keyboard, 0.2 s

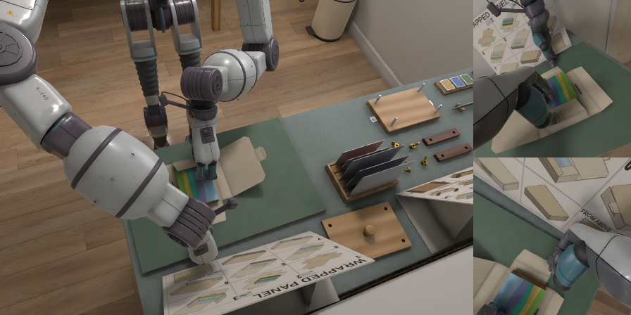R -29 908 298, -18 75 64, 26 66 -71, 0, tips 30 55 100, 25 63 155, 8 55 93. L -38 884 482, -11 99 5, -35 -9 93, 32, tips 21 -31 153, 30 -84 154, 6 -83 154. Base. Camera 940, 7 86 50, 100 -8 0

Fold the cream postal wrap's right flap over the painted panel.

R> a1 r2 w1 L> z12
